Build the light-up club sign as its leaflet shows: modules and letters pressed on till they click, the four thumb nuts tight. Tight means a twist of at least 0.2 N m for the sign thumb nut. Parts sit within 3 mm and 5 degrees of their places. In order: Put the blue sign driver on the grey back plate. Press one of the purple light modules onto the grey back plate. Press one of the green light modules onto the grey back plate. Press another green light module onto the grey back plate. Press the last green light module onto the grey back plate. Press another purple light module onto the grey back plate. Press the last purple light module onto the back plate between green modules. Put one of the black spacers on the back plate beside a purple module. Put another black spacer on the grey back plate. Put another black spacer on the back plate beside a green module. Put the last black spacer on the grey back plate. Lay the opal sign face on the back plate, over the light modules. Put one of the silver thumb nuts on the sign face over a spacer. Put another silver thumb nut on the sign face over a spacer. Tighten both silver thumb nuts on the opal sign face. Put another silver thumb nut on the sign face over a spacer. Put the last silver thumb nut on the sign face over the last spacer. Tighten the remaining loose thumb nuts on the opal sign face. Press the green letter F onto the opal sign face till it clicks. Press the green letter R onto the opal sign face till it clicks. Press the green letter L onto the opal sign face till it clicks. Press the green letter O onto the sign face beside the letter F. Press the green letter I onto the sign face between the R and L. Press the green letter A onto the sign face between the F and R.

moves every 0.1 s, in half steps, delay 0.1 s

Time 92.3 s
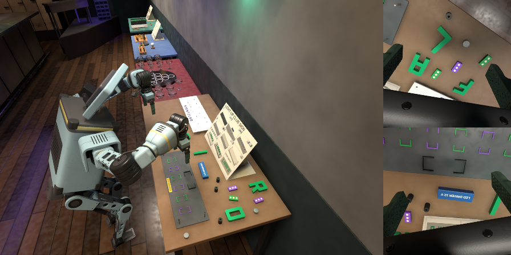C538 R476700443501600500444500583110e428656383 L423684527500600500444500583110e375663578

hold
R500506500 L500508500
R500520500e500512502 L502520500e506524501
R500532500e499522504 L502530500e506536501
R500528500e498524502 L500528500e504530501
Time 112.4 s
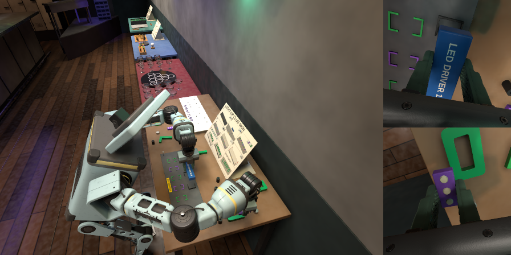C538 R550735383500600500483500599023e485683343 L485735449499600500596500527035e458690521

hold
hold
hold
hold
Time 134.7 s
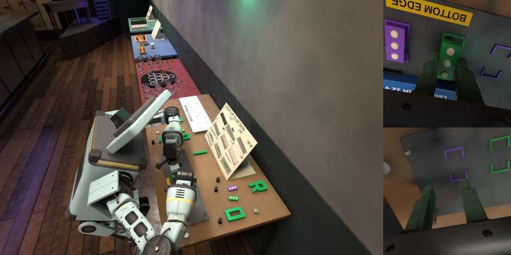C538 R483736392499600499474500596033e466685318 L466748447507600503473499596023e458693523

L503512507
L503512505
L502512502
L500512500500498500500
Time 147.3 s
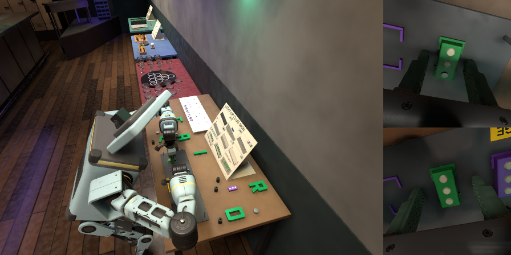C538 R476752414501600500474501597064e483685338 L457752483499600500473500596046e439700559

R514464503500494500500 L497460522
R539458508500480500500e497476504 L493460554500498500500
R565462513500466502500e502480511 L487466581
R580470517500452502500e507490516 L486472597
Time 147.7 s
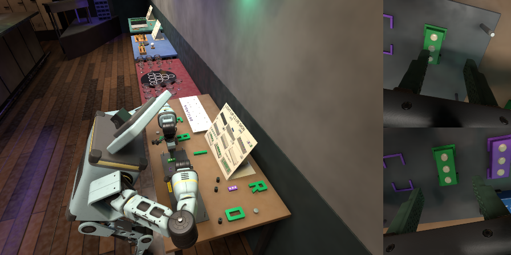C538 R486742416500600500456500590064e483681339 L455743496500600500473500596046e430695567

R588478518500444500500 L485478603
R590482517500442500500 L484482607502498500500
R590484517500444500500 L484486607
R590488519500446498500 L484488605
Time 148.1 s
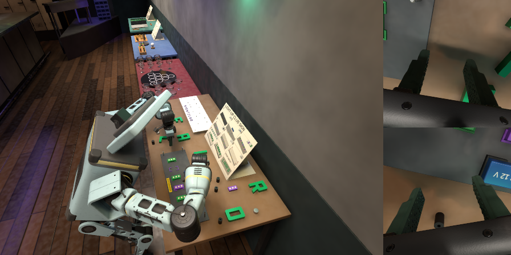C538 R506738419499600500423499563064e486682344 L451739520500600500472500596046e408694580

R592492519500446498500e518502541 L482490605500498500500
R594494518500444500500e519498545 L484492607e401496522
R592494517500444500500e518502549 L484494609
R592498517500444498500e519504555 L484498607502498500500
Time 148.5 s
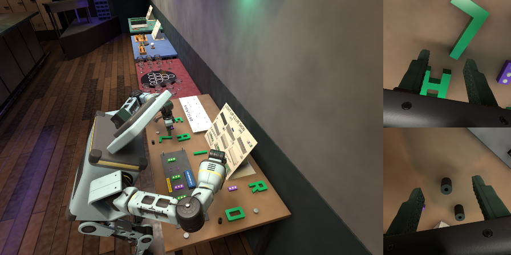C538 R524737423499600500405499531064e490682354 L448737540500600499471500596046e386694585

R592504517498442498500 L484502607
R592508519498438498500 L484506607
R578516516500444498500 L484512597
R557528512500456498500 L488522577
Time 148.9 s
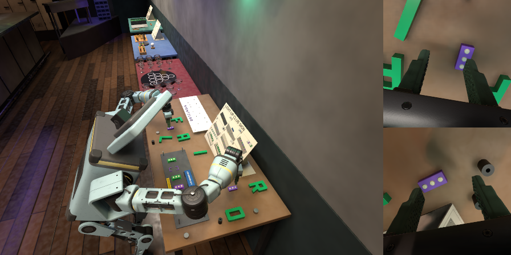C538 R543739427499600500401499488064e494685368 L445739563499600500470500595046e371696585

R536530505500472498500 L492528549502498500500
R516526503 L496528520
R502520500 L499520504
R498512500 L500514500
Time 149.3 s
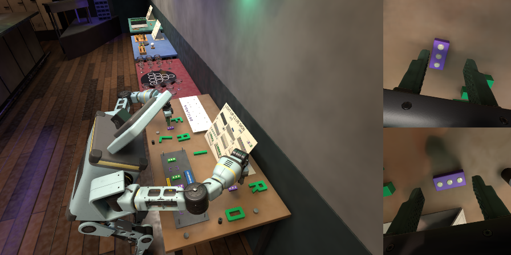C538 R547745427500600500403500476064e495689372 L444745570499600500469499595046e368696585

R500506500
hold
hold
hold
R496520509500498500508 L518520493
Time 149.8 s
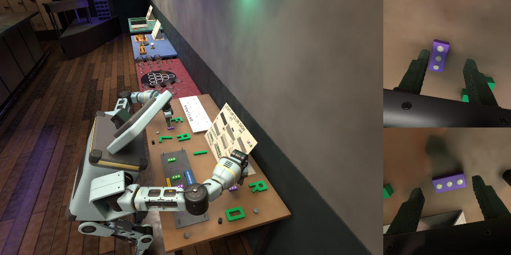C538 R547745427500600500403500476064e495689371 L444745570499600501469499595046e368696585

R492538517e502510511 L533540490
R496540511 L526542493
R499528504 L509530498
R498520500 L498520500
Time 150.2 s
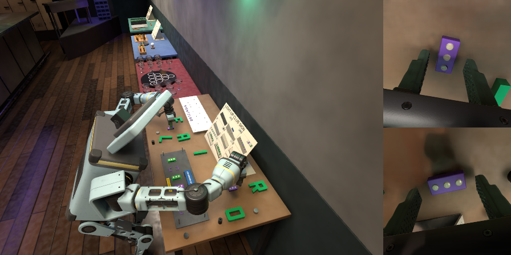C538 R547753430500600500403500475072e495692373 L448753568499600500469499595046e373698585

R498512500 L498512500
L500506500
hold
hold
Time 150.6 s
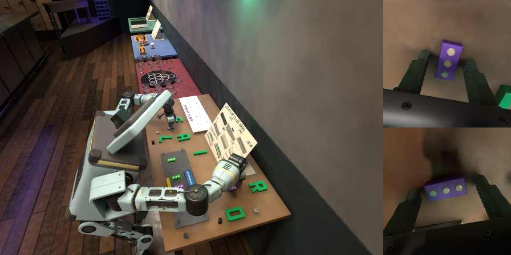C538 R546754430500600500403500475072e495693373 L448755568499600500469499595046e373698585

hold
R500500500500500500460 L500500500500500500460
R500500500500500500460 L500500500500500500460
R500500500500500500460 L500500500500500500460
R500500500500500500460
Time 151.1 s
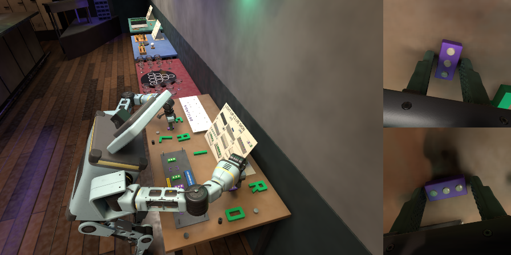C538 R546754430500600500403500475049e495693373 L448755568499600500469499595023e373698585

R500500500500500500490
R500500500500500500490
R500494500500500500490 L500492498
R500482500 L501476494
R495466495500498500500 L503462474500498500500
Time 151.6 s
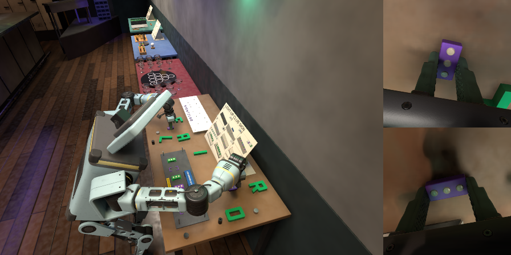C538 R546752430500600500403500475049e495692373 L448752568499600500469499595023e373698585

R484454489500496500500 L504460444500494500500
R471452482500494500500 L506462420500492500500
R458456475500490502500 L507468406500490500500e549492500
R447462471500488502500 L509472400500488500500e560488498
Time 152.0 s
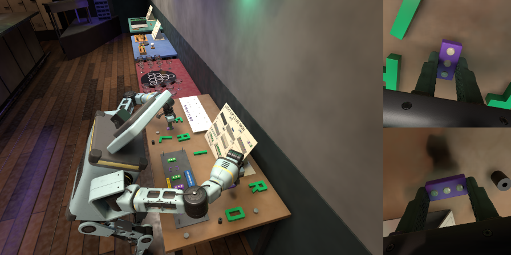C538 R540742426500600500404500470049e493687365 L449744552500600501464499593023e380697585

R440468473500488500500e486478442 L509476398498490502500e566488495
R435474476500486502500 L507480395498490502500
R434478482500486502500 L507484395500488500500
R431486488500486502500 L507486395500488500500
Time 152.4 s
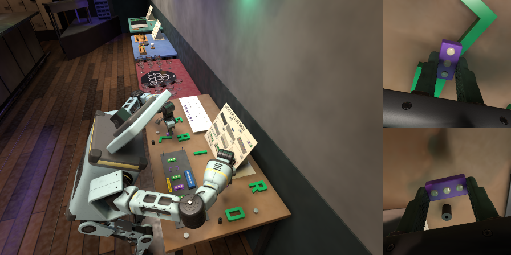C538 R524736420501600500408500460049e490684353 L451739526499600501455499589023e397695583

R430486494500486502500e486488469 L509486398498490500500e592484470
R429490499500484502500e488488477 L509488396498490502500
R427492507500484500500e492494482 L507488395500490502500
R428496514500486500500e495492493 L507490395500488500500
